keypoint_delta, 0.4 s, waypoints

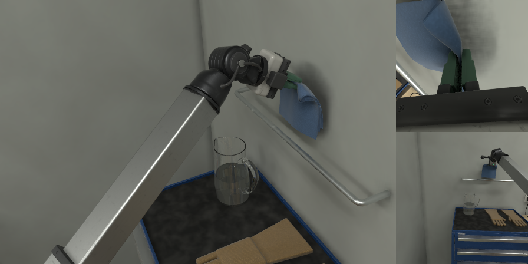R 183 422 826, 82 47 33, 44 -88 17, 5. Camera 1873, -5 55 83, 100 10 0

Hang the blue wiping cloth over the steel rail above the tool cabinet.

R485604495516473504508479501
